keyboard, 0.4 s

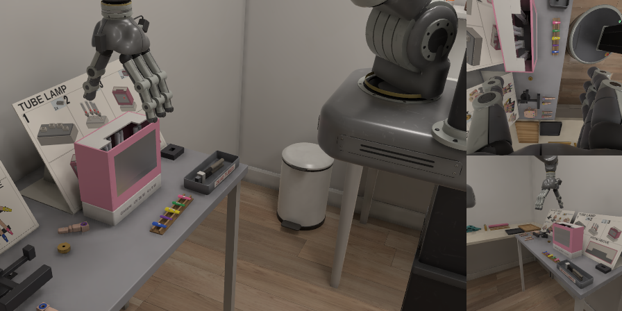R -216 433 1021, 1 100 -1, 89 -1 -45, 152, tips 0 -93 176, 30 90 178, 0 91 178, -30 90 178. Camera 765, 2 48 88, 100 -4 0

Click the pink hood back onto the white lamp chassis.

> d19 r15 s52
